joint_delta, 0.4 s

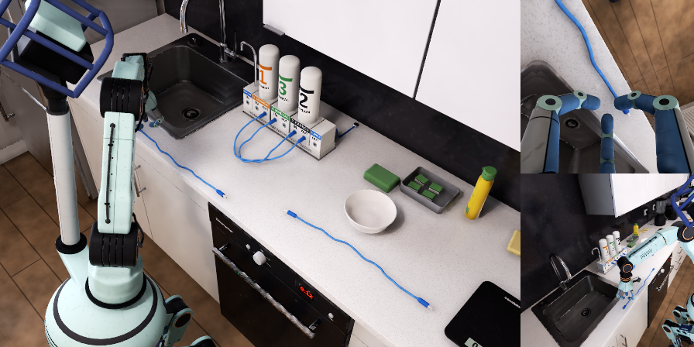R joints -59 22 88 -9 62 -66, 269 456 953, 0 6 -100, -61 79 5, 23, tips 0 -19 132, 17 10 132, -17 10 133. Torso joints 160. Base. Camera -201 -886 2080, 41 58 -71, 81 -58 0

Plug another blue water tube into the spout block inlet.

R491511501502488507501t500499500i501500500m500500500 B500500500
